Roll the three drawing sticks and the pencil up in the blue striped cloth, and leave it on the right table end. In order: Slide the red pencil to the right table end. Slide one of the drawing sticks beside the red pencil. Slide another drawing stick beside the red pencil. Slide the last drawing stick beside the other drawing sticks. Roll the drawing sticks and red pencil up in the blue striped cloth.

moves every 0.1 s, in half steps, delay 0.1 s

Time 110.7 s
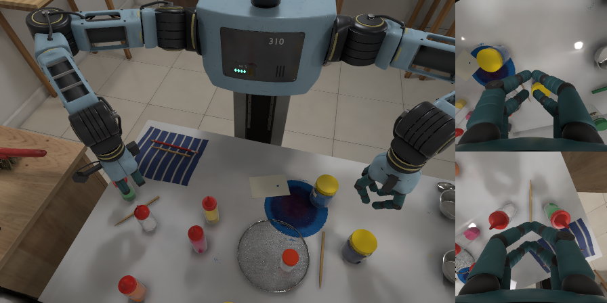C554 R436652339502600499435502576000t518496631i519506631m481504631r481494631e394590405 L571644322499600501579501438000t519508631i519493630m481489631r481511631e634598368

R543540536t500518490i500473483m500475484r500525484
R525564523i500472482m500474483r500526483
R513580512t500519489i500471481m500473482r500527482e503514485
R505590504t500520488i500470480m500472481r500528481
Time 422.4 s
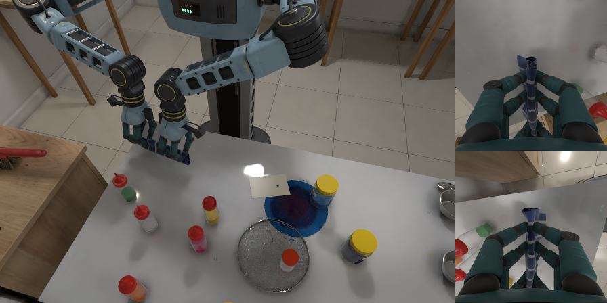C554 R426665383492597478536523590000t519492630i519508629m481508629r481492629e371591438 L454667373490598483448481417000t519508630i519492630m481492630r481509630e531580377

hold
hold
hold
hold
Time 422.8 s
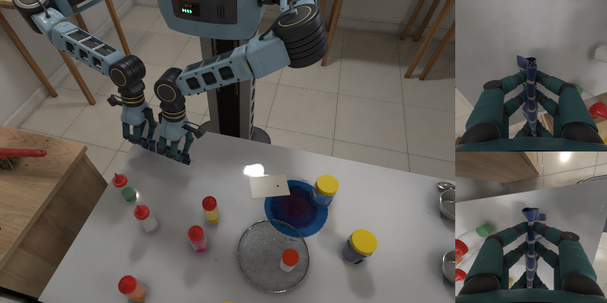C554 R426665383492597478536523590000t519492630i519508629m481508629r481492629e371591438 L454667373490598483448481417000t519508630i519492630m481492630r481509630e531580377

hold
hold
hold
hold
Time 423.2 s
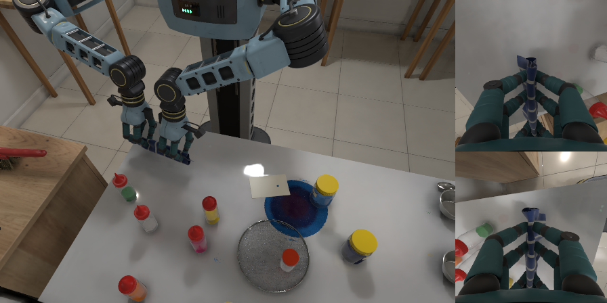C554 R426665383492597478536523590000t519492630i519508629m481508629r481492629e371591438 L454667373490598483448481417000t519508630i519492630m481492630r481509630e531580377

hold
hold
hold
hold
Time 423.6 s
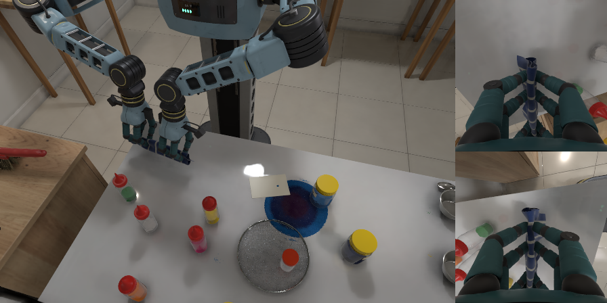C554 R426665383492597478536523590000t519492630i519508629m481508629r481492629e371591438 L454667373490598483448481417000t519508630i519492630m481492630r481509630e531580377

hold
hold
hold
hold
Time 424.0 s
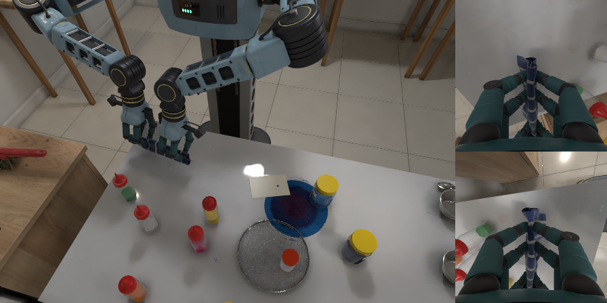C554 R426665383492597478536523590000t519492630i519508629m481508629r481492629e371591438 L454667373490598483448481417000t519508630i519492630m481492630r481509630e531580377

hold
hold
hold
hold
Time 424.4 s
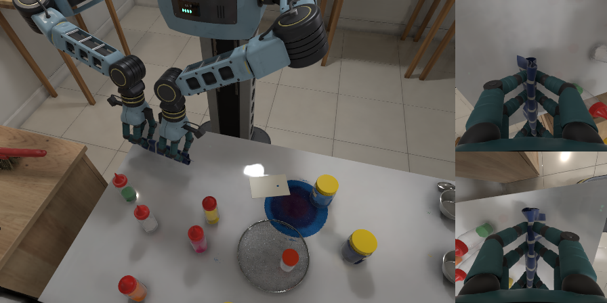C554 R426665383492597478536523590000t519492630i519508629m481508629r481492629e371591438 L454667373490598483448481417000t519508630i519492630m481492630r481509630e531580377

hold
hold
hold
hold
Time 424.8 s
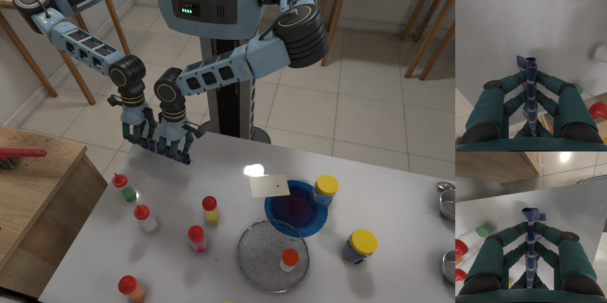C554 R426665383492597478536523590000t519492630i519508629m481508629r481492629e371591438 L454667373490598483448481417000t519508630i519492630m481492630r481509630e531580377

hold
hold
hold
hold
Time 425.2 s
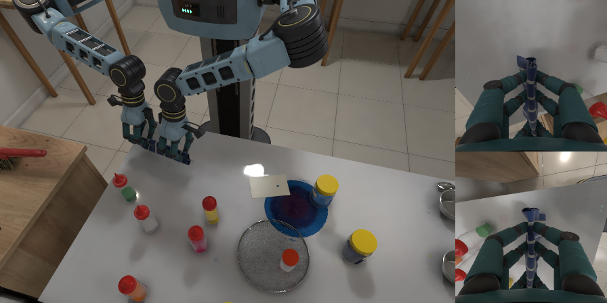C554 R426665383492597478536523590000t519492630i519508629m481508629r481492629e371591438 L454667373490598483448481417000t519508630i519492630m481492630r481509630e531580377

hold
hold
hold
hold
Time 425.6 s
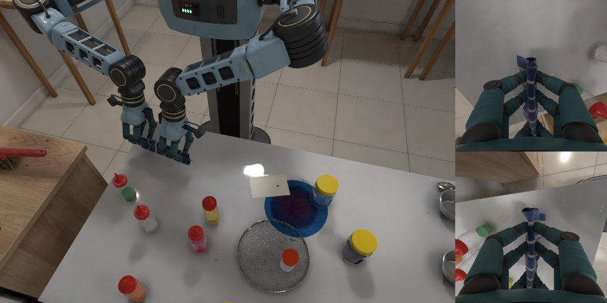C554 R426665383492597478536523590000t519492630i519508629m481508629r481492629e371591438 L454667373490598483448481417000t519508630i519492630m481492630r481509630e531580377

hold
hold
hold
hold
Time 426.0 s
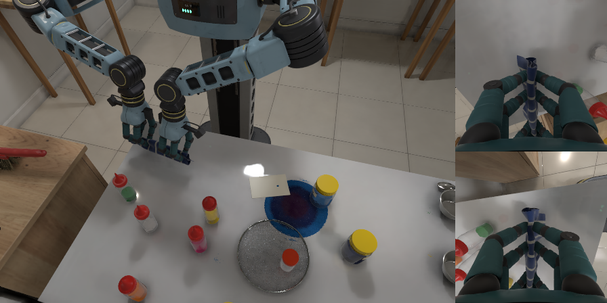C554 R426665383492597478536523590000t519492630i519508629m481508629r481492629e371591438 L454667373490598483448481417000t519508630i519492630m481492630r481509630e531580377

hold
hold
hold
hold
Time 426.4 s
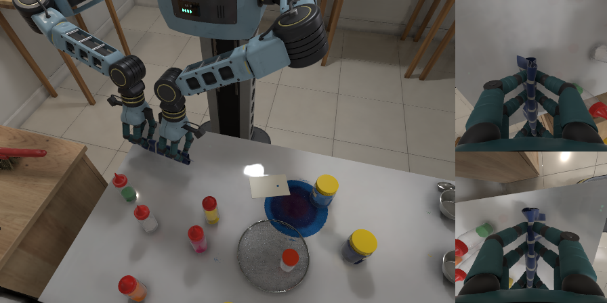C554 R426665383492597478536523590000t519492630i519508629m481508629r481492629e371591438 L454667373490598483448481417000t519508630i519492630m481492630r481509630e531580377

hold
hold
hold
hold
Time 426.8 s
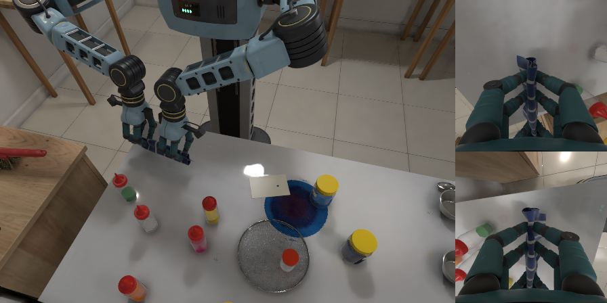C554 R426665383492597478536523590000t519492630i519508629m481508629r481492629e371591438 L454667373490598483448481417000t519508630i519492630m481492630r481509630e531580377

hold
hold
hold
hold
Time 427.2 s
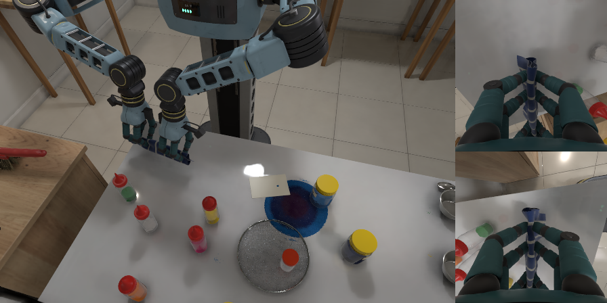C554 R426665383492597478536523590000t519492630i519508629m481508629r481492629e371591438 L454667373490598483448481417000t519508630i519492630m481492630r481509630e531580377

hold
hold
hold
hold
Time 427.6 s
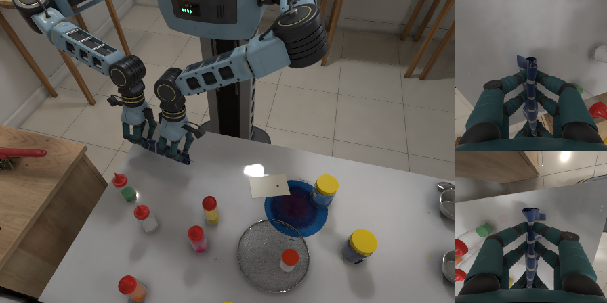C554 R426665383492597478536523590000t519492630i519508629m481508629r481492629e371591438 L454667373490598483448481417000t519508630i519492630m481492630r481509630e531580377

hold
hold
hold
hold
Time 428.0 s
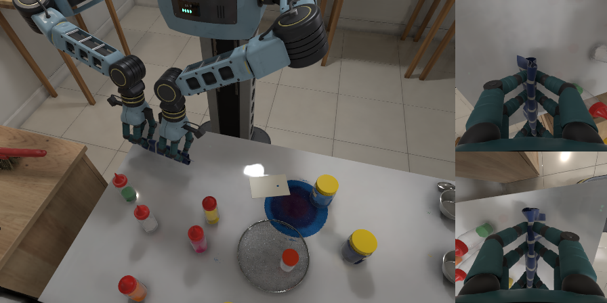C554 R426665383492597478536523590000t519492630i519508629m481508629r481492629e371591438 L454667373490598483448481417000t519508630i519492630m481492630r481509630e531580377

hold
hold
hold
hold
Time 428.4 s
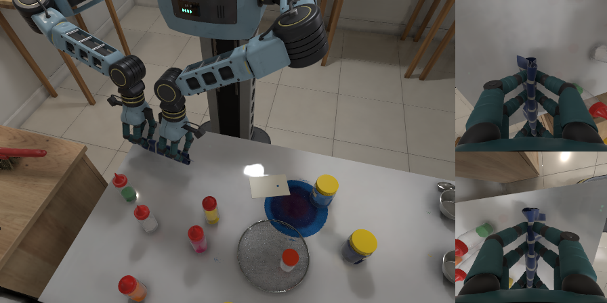C554 R426665383492597478536523590000t519492630i519508629m481508629r481492629e371591438 L454667373490598483448481417000t519508630i519492630m481492630r481509630e531580377

hold
hold
hold
R501500502496500502500 L501502502495500503500
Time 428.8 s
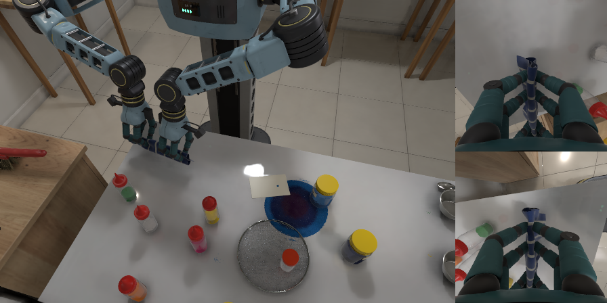C554 R426665383492597478536523590000t519492630i519508629m481508629r481492629e371591438 L454667373490598483448481417000t519508630i519492630m481492630r481509630e531580377

R501504502489500505500 L501504502490500507500
R500508500481500507500 L501508502483500511500
R500512500476500510500 L503512501478500514500
R500514500472500512500 L501514502474500515500
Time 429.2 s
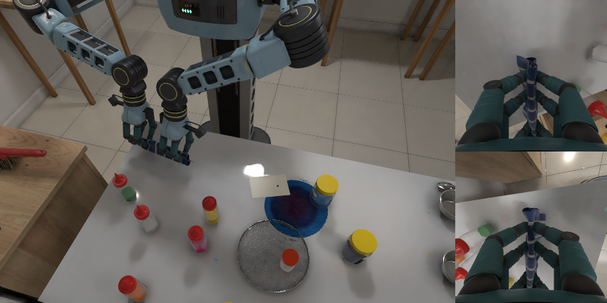C554 R426665383490596473536529589000t519492630i519508629m481508629r481492629e371592438 L454667372487597479449475418000t519508630i519492630m481492630r481509630e532580377

R502514504471500513500 L501514502473500514500
R504514507472500512500 L503514505475500513500
R505514509476500510500 L505512509480500513500
R507514514481500507500 L507514514483500511500
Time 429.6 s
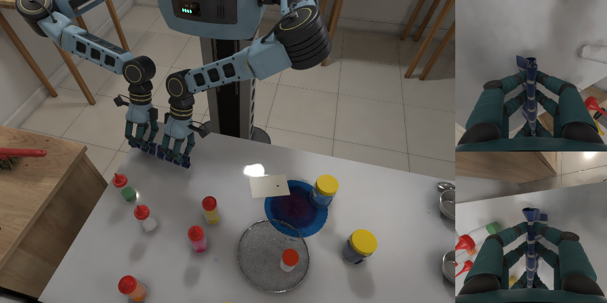C554 R426667383484589458533545583000t519492630i519508629m481508629r481492629e372594438 L454670372480591465452459423000t519508630i519492630m481492630r481509630e532581377

R510516520486500507500 L508514520487500509500
R509516522489500505500 L509516522488502506500e497512499
R510516524489500505500 L510516524489502505500e495512498
R510514524488500504500 L510514524489500505500
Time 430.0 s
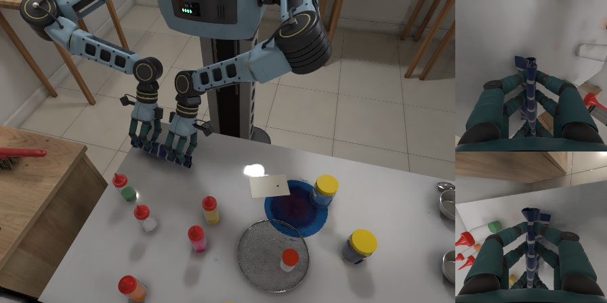C554 R427670385480584450531554578000t519492630i519508629m481508629r481492629e373597438 L455673374474587457454450427000t519508630i519492630m481492630r481509630e533584377

R512512523488500504500 L511514526489500505500
R512512523 L511512526
R510510524 L510510524
R511510526 L510508524
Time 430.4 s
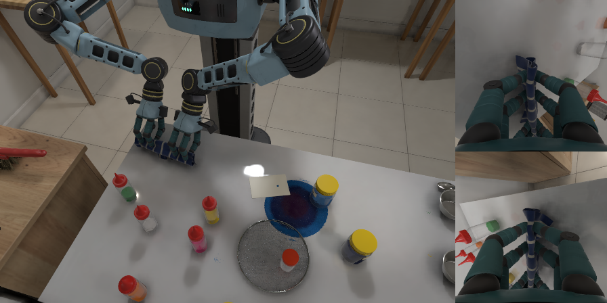C554 R428672389478581445530559575000t519492630i519508629m481508629r481492629e374600437 L456675378472583452455445430000t519508630i519492630m481492630r481509630e532586377

R511508526 L511508526
R511506526 L511508526
R511506526 L511508526
R512506528503500501500 L512508528
